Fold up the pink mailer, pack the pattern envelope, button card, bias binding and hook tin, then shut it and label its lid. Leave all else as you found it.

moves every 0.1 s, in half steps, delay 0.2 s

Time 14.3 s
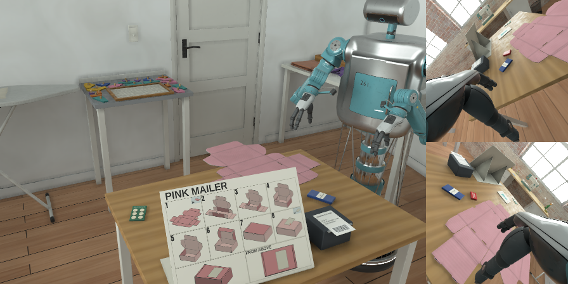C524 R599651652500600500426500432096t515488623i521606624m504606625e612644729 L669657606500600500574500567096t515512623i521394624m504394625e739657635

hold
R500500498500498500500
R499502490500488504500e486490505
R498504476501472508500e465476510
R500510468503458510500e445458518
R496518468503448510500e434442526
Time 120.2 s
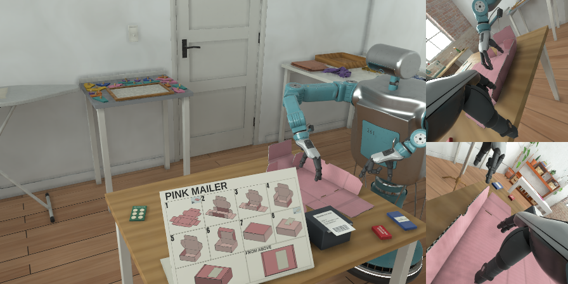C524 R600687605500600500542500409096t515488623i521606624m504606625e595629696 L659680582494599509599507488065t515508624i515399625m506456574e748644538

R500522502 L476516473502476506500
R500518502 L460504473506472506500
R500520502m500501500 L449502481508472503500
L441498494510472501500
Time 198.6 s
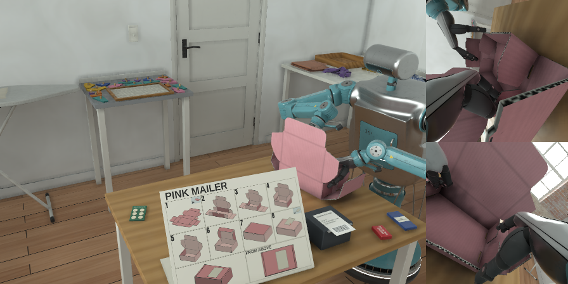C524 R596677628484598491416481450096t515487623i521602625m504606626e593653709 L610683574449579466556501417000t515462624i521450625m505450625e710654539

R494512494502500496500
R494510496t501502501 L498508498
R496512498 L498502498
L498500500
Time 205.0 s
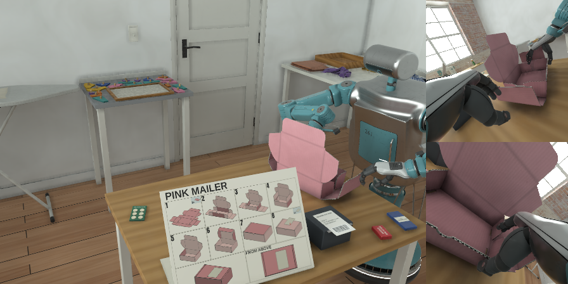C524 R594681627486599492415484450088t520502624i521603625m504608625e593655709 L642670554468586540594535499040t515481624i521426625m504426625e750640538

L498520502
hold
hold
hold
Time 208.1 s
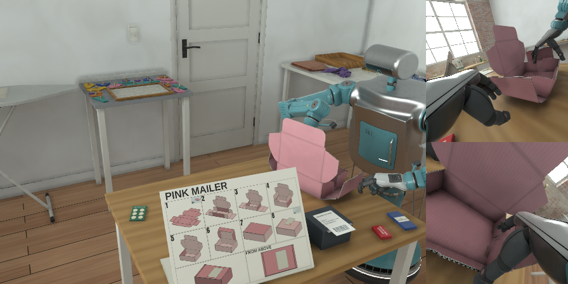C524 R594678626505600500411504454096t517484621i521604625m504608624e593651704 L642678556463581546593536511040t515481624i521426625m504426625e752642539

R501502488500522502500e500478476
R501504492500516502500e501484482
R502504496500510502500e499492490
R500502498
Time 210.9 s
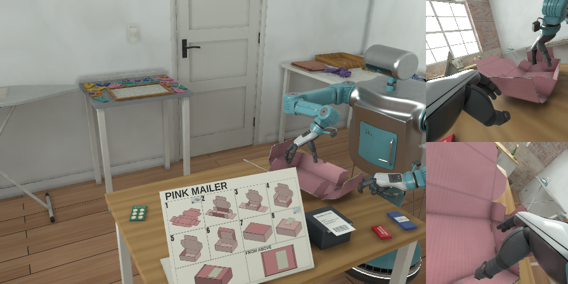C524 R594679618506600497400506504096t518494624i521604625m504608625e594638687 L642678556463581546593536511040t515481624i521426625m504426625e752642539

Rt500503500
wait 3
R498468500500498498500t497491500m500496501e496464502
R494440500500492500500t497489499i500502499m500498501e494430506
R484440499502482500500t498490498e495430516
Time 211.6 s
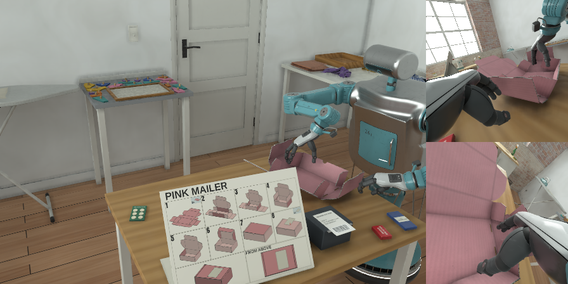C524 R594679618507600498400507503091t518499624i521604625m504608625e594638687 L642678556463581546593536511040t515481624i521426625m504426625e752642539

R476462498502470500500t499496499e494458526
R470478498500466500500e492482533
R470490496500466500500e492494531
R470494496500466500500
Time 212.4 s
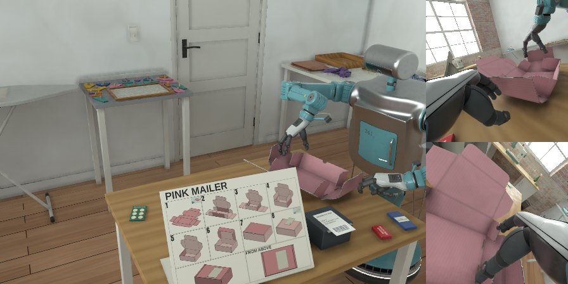C524 R584667617507600503408507462096t515488623i521602625m504606625e591625697 L642678556463581546593536511040t515481624i521426625m504426625e752642539

R467512488500478500500
R479508491500488500500
hold
hold
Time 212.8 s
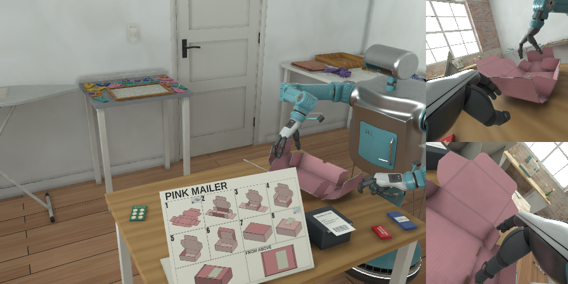C524 R577668615506600504416507446096t515488623i521602625m504606625e590628700 L642678556463581546593536511040t515481624i521426625m504426625e752642539

hold
R500508504
R500516506502500498500
R502518506
R504514506
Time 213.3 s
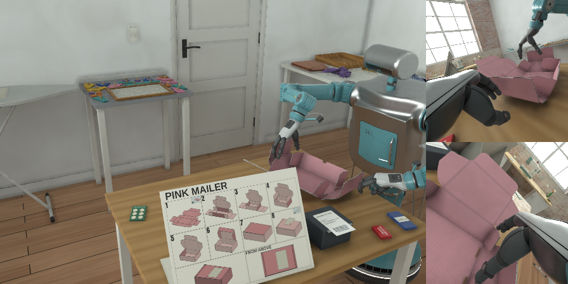C524 R577669615506600504417507445096t515488623i521602625m504606625e590629700 L642678556463581546593536511040t515481624i521426625m504426625e752642539

R507508508
R511504511
R517504515
R521504517
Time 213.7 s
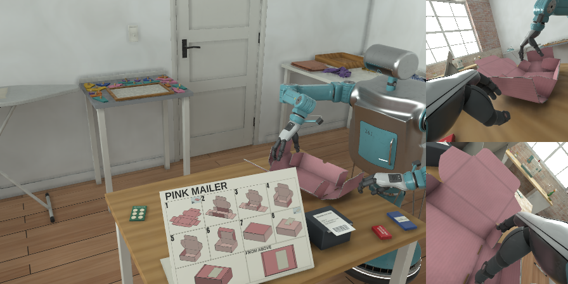C524 R578671617506600504417508445096t515488623i521602625m504607625e590630701 L642678556463581546593536511040t515481624i521426625m504426625e752642539

R525508520
R526510522m501497501
R526514522
R523516521m501496501
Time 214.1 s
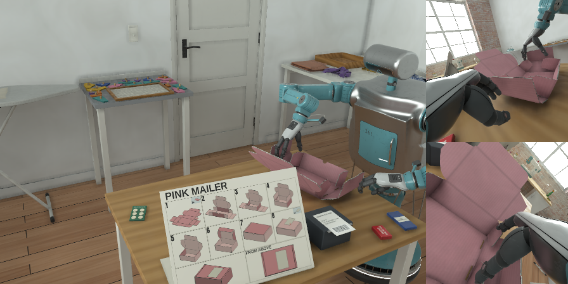C524 R582671620506600504417507445096t515488623i521602625m504608625e590631704 L642678556463581546593536511040t515481624i521426625m504426625e752642539

R523520519e499502514
R521520519
R517518515
R513516511
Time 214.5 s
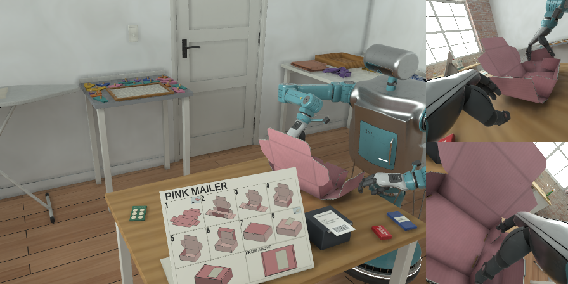C524 R587673624505600504417506445096t515488623i521602625m504605625e589631708 L642678556463581546593536510040t515481624i521426625m504426625e752642539

R511514509
R506512506m499500500
R504508504m499501500
hold
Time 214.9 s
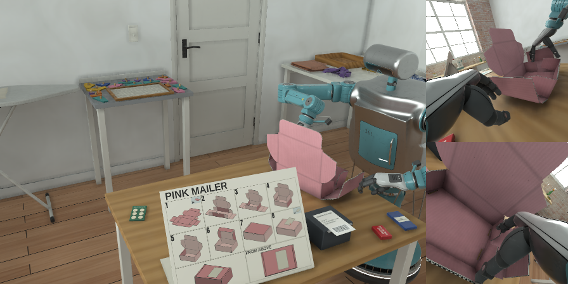C524 R590675627506600504417507445096t515488623i521602625m505605625e589632710 L642678556463581546593536511040t515481624i521426625m504426625e752642539

hold
hold
R498508504500496500500
R500512506498492504500m500501501
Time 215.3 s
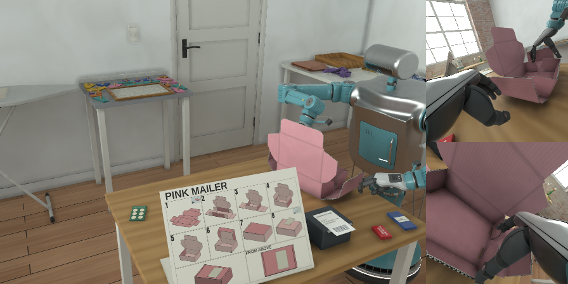C524 R590676627506600504417507445096t515488623i521602625m504606625e589632710 L642678556463581546593536511040t515481624i521426625m504426625e752642539

R500516506498494504500
R500516504498498502500
hold
hold
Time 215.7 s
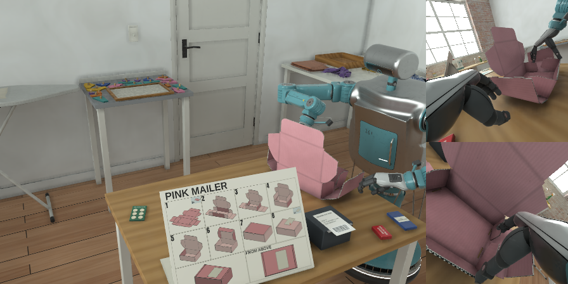C524 R590677628502600502419502442096t515488623i521602625m504605625e589633712 L642678556463581546593536510040t515481624i521426625m504426625e752642539

hold
Rt502507501
Rt502506501
Rt503505500
Rt502511500
Rt502515501
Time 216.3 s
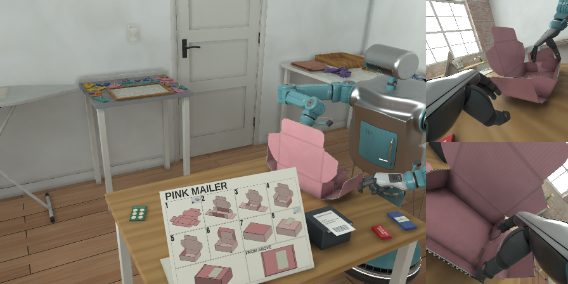C524 R590677628501600501419501442095t517493624i521602625m504605626e589634713 L642678556463581546593536510040t515481624i521426625m504426625e752642539

Rt501515500
hold
Rt500503500
hold
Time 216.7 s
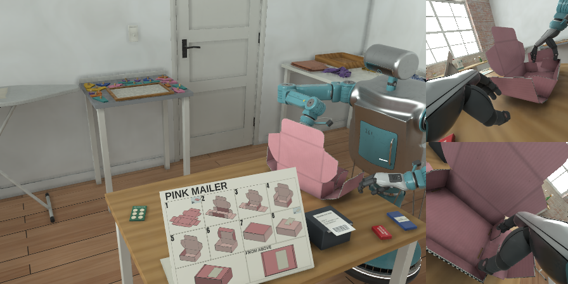C524 R590677628501600501419501442082t519506625i521602625m504605626e589634713 L642678556463581546593536510040t515481624i521426625m504426625e752642539

hold
Rt498491501
Rt498488501
Rt498488500
Rt498486498
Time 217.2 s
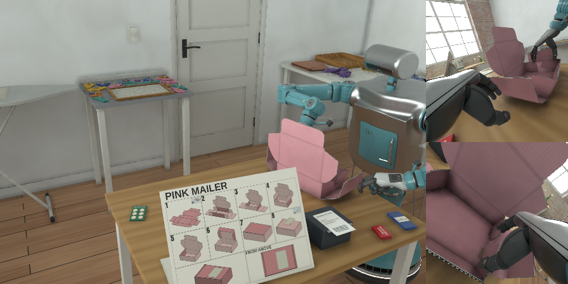C524 R590677628501600501419501442084t518505625i521602625m504605626e589634713 L642678556463581546593536510040t515481624i521426625m504426625e752642539

Rt498484496
hold
Rt499492497
hold
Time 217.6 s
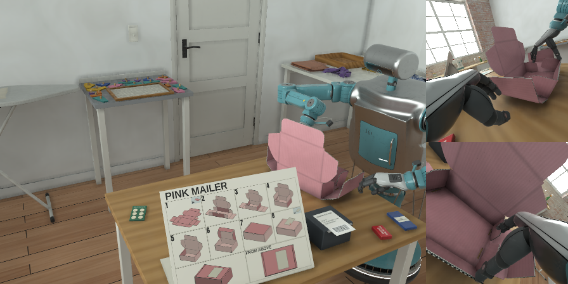C524 R590677628501600501419501442096t515487623i521602625m504605626e589634713 L642678556463581546593536510040t515481624i521426625m504426625e752642539

hold
R500518500498502506500
R502524502493504516500
R504528502489504521500t500501500
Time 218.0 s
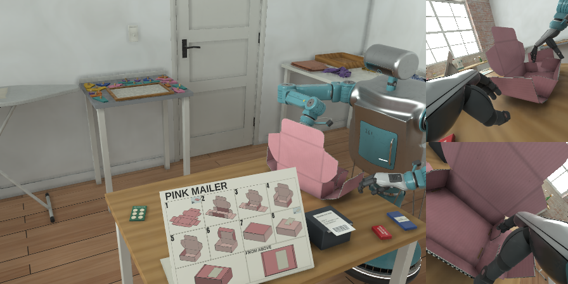C524 R590677628500600500419500442096t515482621i521602625m504605626e589634713 L642678556463581546593536510040t515481624i521426625m504426625e752642539

R504526500489504519500t498507503
R502520498493502512500t499510504
hold
Rt499503501
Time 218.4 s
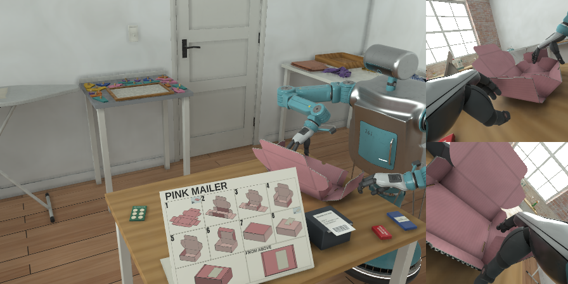C524 R590681628485599493418484445096t513482621i521602625m504607626e590638713 L641678556464581547593536511040t515481624i521426625m504426625e752642539

hold
hold
L504466498t500502500i500497500m500497500
L506428496t500508500i500492500m500491500
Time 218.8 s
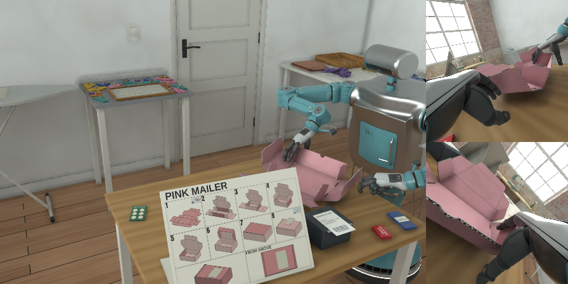C524 R590681627484598493418483445096t512487622i521602625m504607626e590638713 L642678556463581546593536510040t515481624i521426625m504426625e753642539

L502404498496502498500t500513500i500487500m500486500
L496402504492506499500t500517500i500483500m500483500
L479422517482514497500t500518500i500483500m500483500
L464450532474518496500t500512501i500485500m500485500e431514480
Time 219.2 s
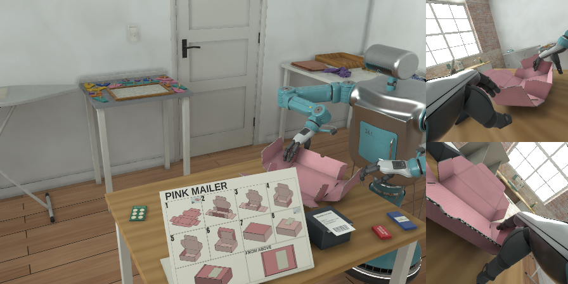C524 R591681627484598493418483445096t512487622i521602625m504607626e590638713 L642663555464582545593536509059t515490624i521416626m504415625e753638538

L455472541472520496500t500510500e419516481
L455482543470522496500
R500498500 L457490543470522496500t500503499
L455492545470522496500
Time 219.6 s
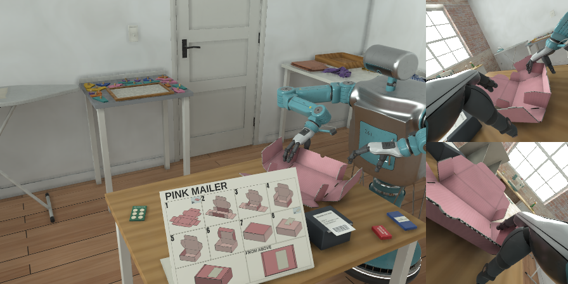C524 R590681627484598493418483445096t512487622i521602625m504607626e590639713 L635653562472590533594533490093t515506625i521398625m504398625e741640535

L453494547470522494500
L449494549472522494500
L442500558473522492500
L436508566477524489500
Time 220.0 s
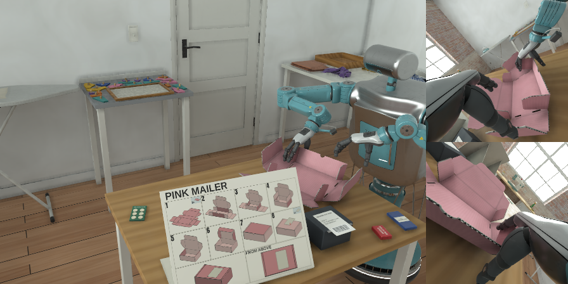C524 R590681627484598493418483445096t512487622i521602625m504607626e590638713 L626652571480597516592524468096t515509624i521398625m504398625e721642534

L431516573483524485500
L429526575487520483500
L434544570491518483500e405492548
Re500494502 L446564560493514486500
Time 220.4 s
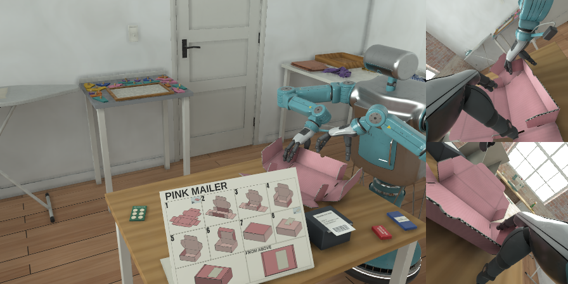C524 R590681627484598493418483445096t512487622i521602625m504607626e590638713 L612654585491600504586510450096t515509624i521398625m504398625e698639540

L466584534495508492500
L487600515
L498600502
L500590500
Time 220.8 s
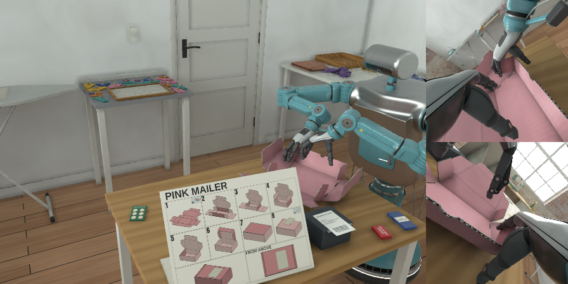C524 R590681628484598493418483445096t512487622i521602625m504607626e590638713 L603669595501600499582499442096t515509624i521398625m504398625e682641549

L500568500
L500548500
L500536498
L500534500
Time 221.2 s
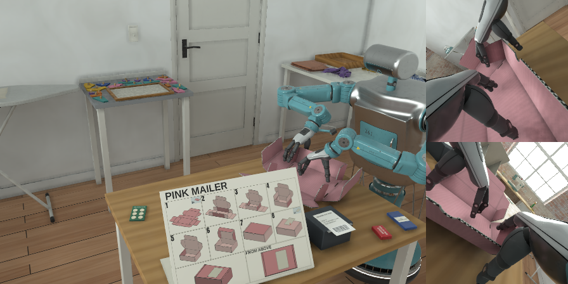C524 R590681627484598493418483445096t512487622i521602625m504607626e590638713 L603686595500600500582500442096t515509624i521398625m504398625e685651550

L500528500
R500498500 L500524500
R496488496 L500518500
R493476492 L502518500
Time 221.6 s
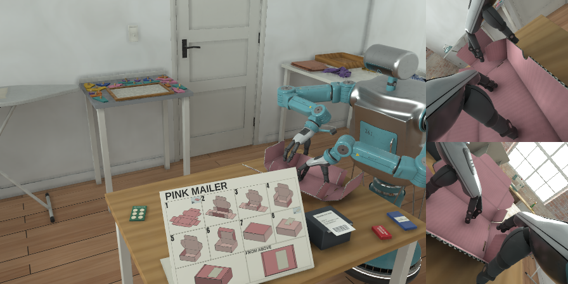C524 R590681627484598493418483445096t512487622i521602625m504607626e590638713 L603692595500600500582500442096t515509624i521398625m504398625e686654550

R491464493
R491454493
R493450492 Lm500498501
R494456494
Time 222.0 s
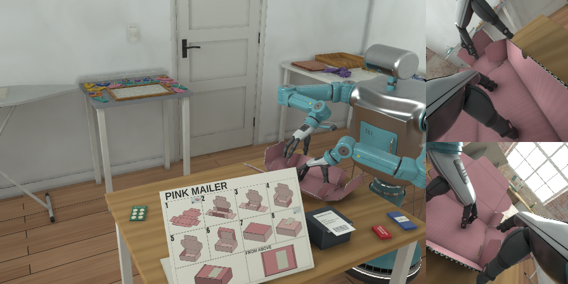C524 R589675626484598493418483445096t512487622i521602625m504607626e590635712 L602693595498600500582502442096t515509624i521398625m504399624e686655550

R496474496
R498490498
Re500492500 Lm501497502
Lt500499500
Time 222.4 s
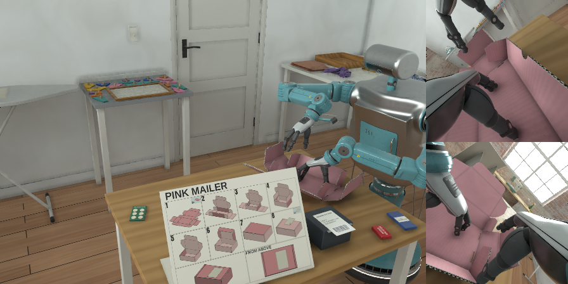C524 R589668625484598493418483445096t512487622i521602625m504607626e589631711 L602693595498600500582502442096t515509624i521398625m504399625e686655550

hold
L502518500500502494500t500499500
R498502500 Lm500496501
R496502500 Lt500498500m500496500
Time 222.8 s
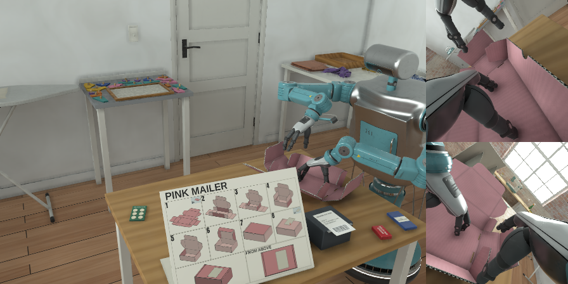C524 R589667625484598493418483445096t512487622i521602625m504607626e589630711 L602692595497600501582503443096t515509624i521398625m504399626e687655550

R496504500
Lt500497500m500495500
Lt500495501
hold
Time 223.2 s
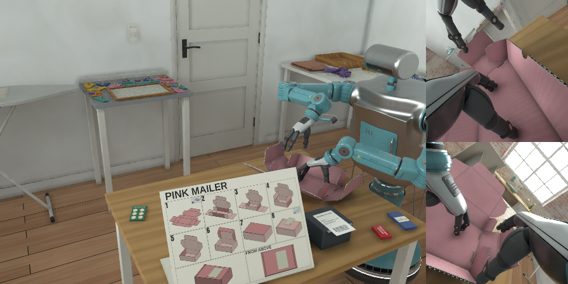C524 R588668626484598493418483445096t512487622i521602625m504607626e589630712 L603693595497600501582503442096t515509623i521398625m504398625e687655550

hold
L502502502498500494500t500489502i500503500m500504500
L502484502t500484501i500509500m500511500
L500454502i500511500
R500498500 L502422502t500490500i500510500m500511500e488456493
L508408501496500502500t500490500i500510500m500512500e493448488
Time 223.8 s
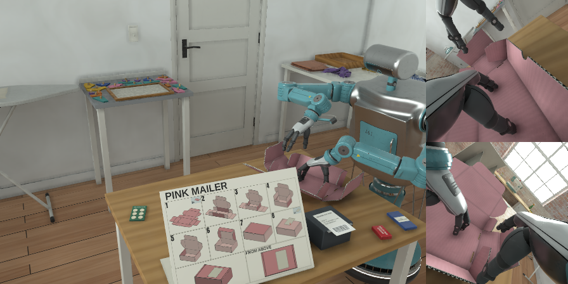C524 R588668626484598493418483445096t512487622i521602625m504607626e589631712 L603692595499600500582501442082t515499625i521402626m504401625e686655550

L518408499492502507500t500486500i500510500m500512500
L536432498485506513500t500488500i500510500m500512500
L550464497477510518500t500490500i500511500m500512500
L558484496473510520500t500493500i500512500m500512500
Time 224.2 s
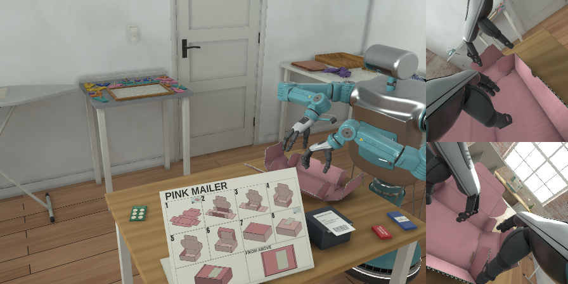C524 R588668626484598493418483445096t512487622i521602625m504607626e589630712 L605674595497600497581501442054t515485625i521416626m504417626e685645548

L558492496473510522500t500498500i500506500m500505500
L558494496473512522500t500497500i500507500m500505500
L558498496473512522500t500491498i500507498m500503499
L556506494473510522500t500498500i500503500m500502500
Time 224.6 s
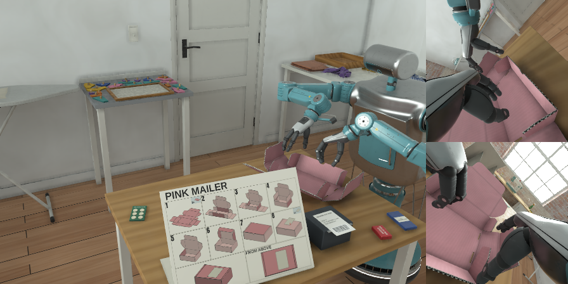C524 R588668625484598493418483445096t512487622i521602625m504607626e589630712 L616668594481596480577502436031t515475625i521429626m504430626e694643542

L552516495473508520500m500501500
L540532493477506518500
L528540492483502515500t500502500
L514530495491500509500
